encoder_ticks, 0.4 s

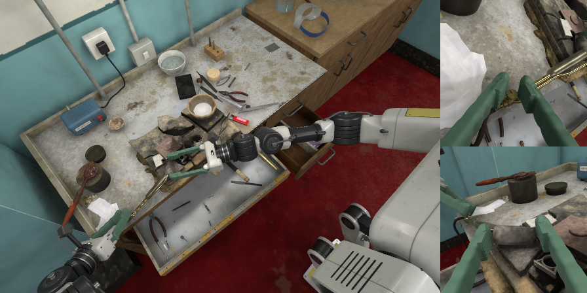R joints 103 -19 -67 54 -8 -11 -129, 736 394 59, 48 87 -11, 87 -48 -2, 58. L joints -19 112 38 60 -20 62 -83, 716 609 37, 49 -65 -58, -51 -75 41, 13. Torso joints 190. Camera 359 472 808, 38 -29 -88, -65 -76 -4
3216,1830,1282,2657,1961,1922,575,58,1829,3318,2477,2735,1820,2756,1104,13,190

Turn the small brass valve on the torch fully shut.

3215,1831,1282,2661,1962,1921,575,48,1672,3368,2566,2573,1935,2946,1104,7,190
